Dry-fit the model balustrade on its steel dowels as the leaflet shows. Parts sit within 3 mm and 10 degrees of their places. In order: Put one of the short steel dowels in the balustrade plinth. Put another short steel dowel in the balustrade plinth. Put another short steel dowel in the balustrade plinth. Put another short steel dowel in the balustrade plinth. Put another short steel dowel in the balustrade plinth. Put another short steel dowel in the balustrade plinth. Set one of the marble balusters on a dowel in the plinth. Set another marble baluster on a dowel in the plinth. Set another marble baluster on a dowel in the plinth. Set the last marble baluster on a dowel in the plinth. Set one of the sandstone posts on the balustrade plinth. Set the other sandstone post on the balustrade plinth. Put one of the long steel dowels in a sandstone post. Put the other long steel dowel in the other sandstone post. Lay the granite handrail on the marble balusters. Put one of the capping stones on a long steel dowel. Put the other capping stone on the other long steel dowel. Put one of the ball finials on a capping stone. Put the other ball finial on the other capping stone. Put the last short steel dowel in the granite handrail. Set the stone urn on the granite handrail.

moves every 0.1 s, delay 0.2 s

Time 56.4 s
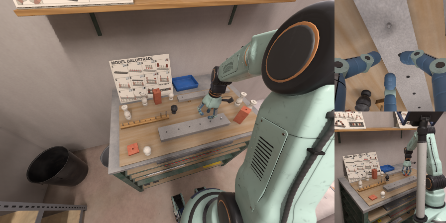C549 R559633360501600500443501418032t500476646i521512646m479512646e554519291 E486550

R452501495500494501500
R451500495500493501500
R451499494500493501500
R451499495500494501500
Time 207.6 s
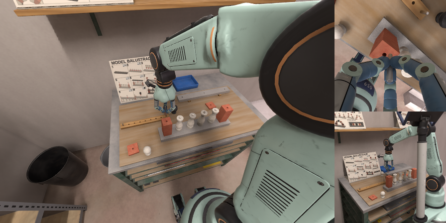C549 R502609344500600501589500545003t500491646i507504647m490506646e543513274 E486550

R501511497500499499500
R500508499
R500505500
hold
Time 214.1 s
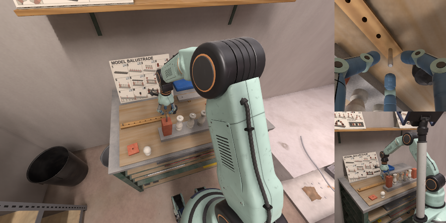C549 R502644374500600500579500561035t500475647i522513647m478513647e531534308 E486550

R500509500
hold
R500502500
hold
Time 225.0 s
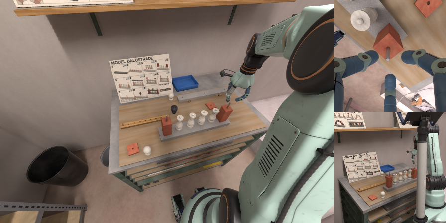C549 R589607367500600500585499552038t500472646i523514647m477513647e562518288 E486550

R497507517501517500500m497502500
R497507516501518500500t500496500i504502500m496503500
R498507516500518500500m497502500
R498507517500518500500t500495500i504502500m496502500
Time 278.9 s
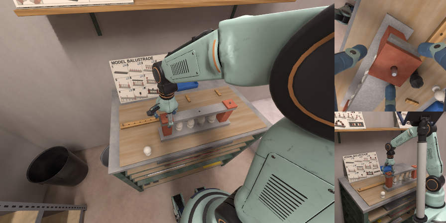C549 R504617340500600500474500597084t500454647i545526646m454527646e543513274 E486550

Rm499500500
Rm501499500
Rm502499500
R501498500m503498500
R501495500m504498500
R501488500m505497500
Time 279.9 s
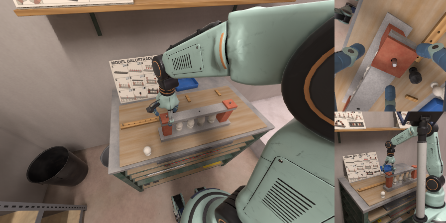C549 R504610339500600500474500597082t500452647i542524647m456525646e545512272 E486550

R471496469t500502500m502499500
R467498466t500506499i493496499m506497499
R465498466t500501500i499499500m501499500
R468505468t500505499i495497499m506497499
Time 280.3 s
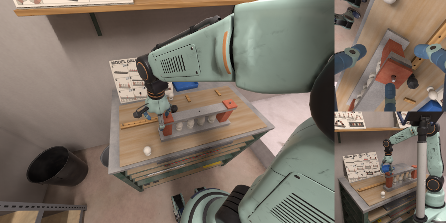C549 R491607327501600501474499597073t500456646i538522646m461523646e545511267 E486550

R472517471t500503501i499499501m503498501
R480530479t500503500i496498500m504498500
R490541489t500499501i500500501m500500501
R497547496t500500501m500500501
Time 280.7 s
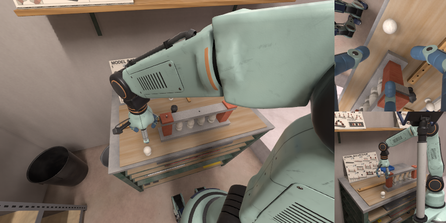C549 R480611315501600501474499597065t500460646i535520646m465520646e543511267 E486550

R499547498t500500501
R499543499t500501500
R499536500m500500499
R500530500
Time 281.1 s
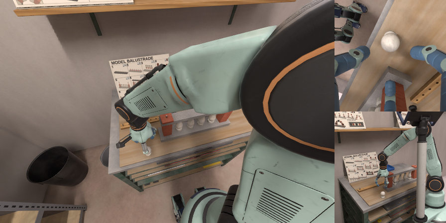C549 R478631313501600500474500597065t500460647i535520647m465520647e535514273 E486550

R501524500
R500521500
R500519499
R500516500
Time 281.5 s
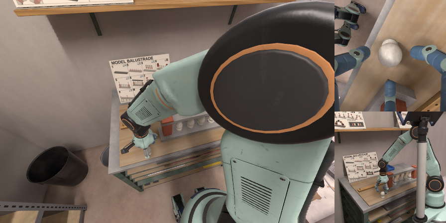C549 R478644313500600500474500597064t500460647i535520647m465520646e528518279 E486550

R500512500
R500507500
R500503500
hold
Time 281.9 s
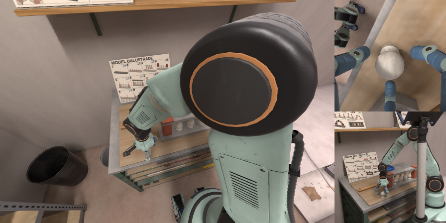C549 R478650313500600500474500597064t500460647i535520647m465520646e524520282 E486550

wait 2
Rt500506500i495497500m504498501
R501500499
Rt500506500i495497500
Rt500506500i495497500m505497500
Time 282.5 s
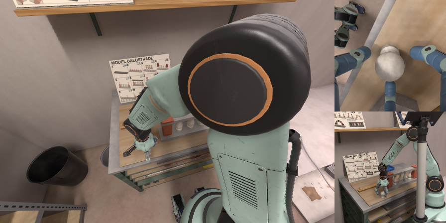C549 R478651313500600500474500597057t500464647i532518647m467519647e524520282 E486550

Rt500506500i495497500m505497500
Rt500506500i495497500m505497500
Rt500506500i495497500m505497500
Rt500506500i495497500m505497500
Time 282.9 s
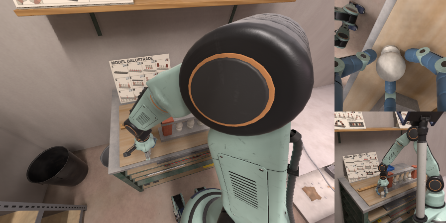C549 R478651313500600500474500597046t500471647i527515647m472516647e524520282 E486550

Rt500501500i495497500m505497500
Ri500500499m505497499
Rt500505498i495497498
Rt500510497i491495496m507496497
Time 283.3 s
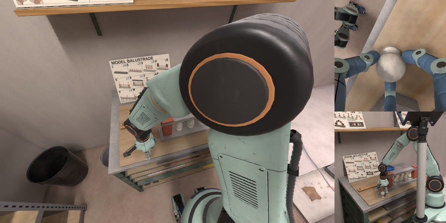C549 R478651313500600500474500597038t500474648i523513648m476514647e524520282 E486550

hold
hold
R500497500t500507498m507495497
R500494500i492494497
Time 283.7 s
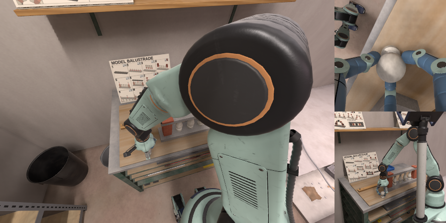C549 R478651313500600500474500597036t500476647i523513647m477514647e524520282 E486550

R500489500
R500483500
R500477500
R500473501t500508496i491494496m509494496
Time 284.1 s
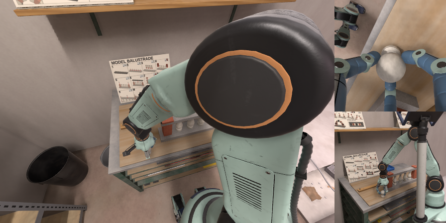C549 R478646313500600500474500597035t500476647i523513647m477514647e526519280 E486550

R501467502t500509496i490493496
R502462502i489493495m510493495
R502458502
R503458502m509494496
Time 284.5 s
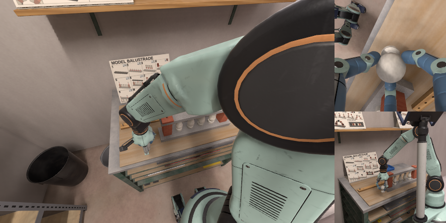C549 R479632314500600500474500597035t500476647i523513647m478513646e534514274 E486550

R504457503
R504458503
R505459506
R507462510
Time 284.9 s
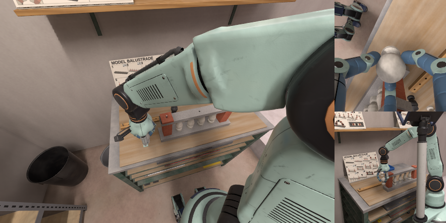C549 R480613315500600500474500597035t500476647i522513646m478513646e542511268 E486550

R513470517
R519479524
R523490527
R524496527
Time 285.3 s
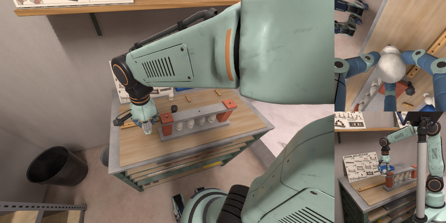C549 R486600322500600500474500597035t500476647i522513646m478513646e546510265 E486550

R525499527
R525500526
R522500525
R519500522
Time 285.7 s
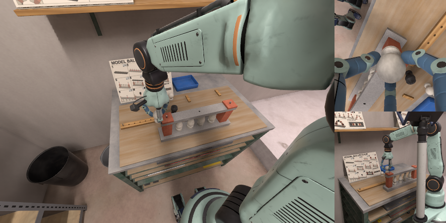C549 R495599332500600500474500597035t500476647i522513646m478513646e547510266 E486550

R514503516
R509507510t500509497i490492496
R504508505
R501507502
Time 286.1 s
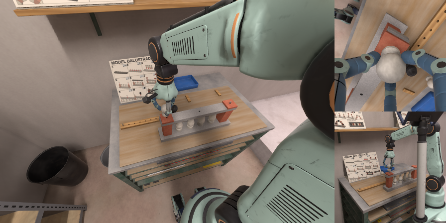C549 R503600340500600500474500597034t500476647i522513646m478513646e546511269 E486550

R500504501
hold
hold
R501501499
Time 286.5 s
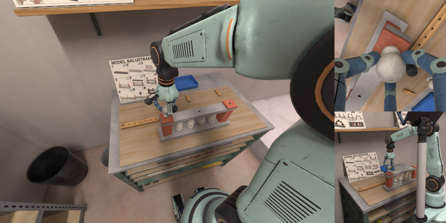C549 R503603341500600500474500597035t500476647i523512646m478513646e545512271 E486550

R501502498
R500502499
R499502500
R500503500
R500504499
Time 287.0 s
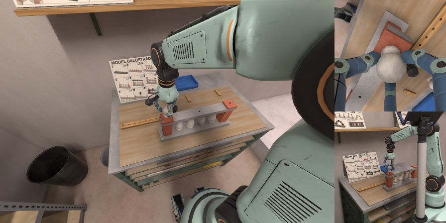C549 R504604341500600500474500597035t500476647i523512646m478513646e545511271 E486550

R500504500
R500503500
R501502500
hold
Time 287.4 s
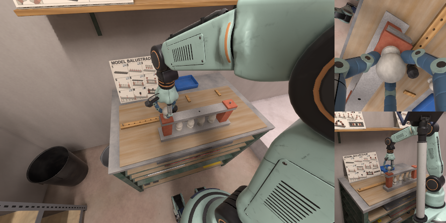C549 R504605341500600500474500597034t500476647i523512646m478513646e545512271 E486550

hold
hold
R500501500i490494496m508493497
R500503500
R500504500
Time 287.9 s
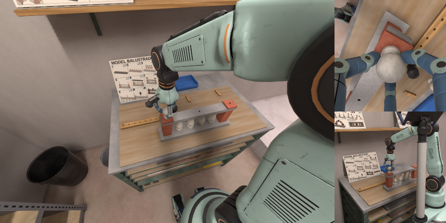C549 R504606341500600500474500597034t500476647i523512646m478513646e545512271 E486550

R500503500
hold
hold
hold
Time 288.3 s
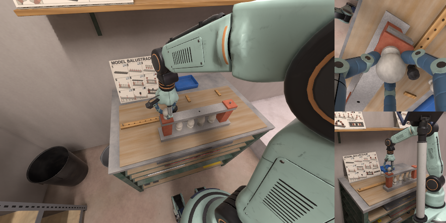C549 R504607341500600500474500597034t500476647i522513646m477513646e545512272 E486550

R500500500t500505498i495496498m505497498
Rt500499500i499500500m501500500
Rt500498500i502501500m498501500
Rt500496500i504502500m496502500
Rt500489500i509505500m491505500
Rt500485500i512507500m488507500
Rt500489500i508505500m492505500
hold
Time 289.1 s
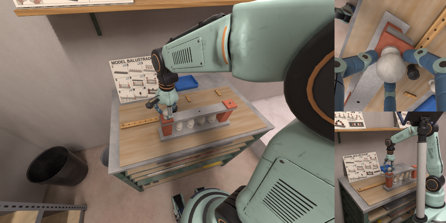C549 R504607341500600500474500597045t500470647i526515647m473515647e545512272 E486550

hold
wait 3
R500496501
R500491501
R500484500
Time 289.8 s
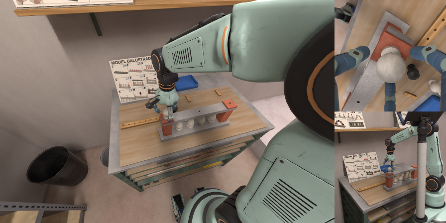C549 R504607341500600500474500597064t500460647i534520647m465520647e545512272 E486550

R501479501
R501478508
R502481518
R503489533
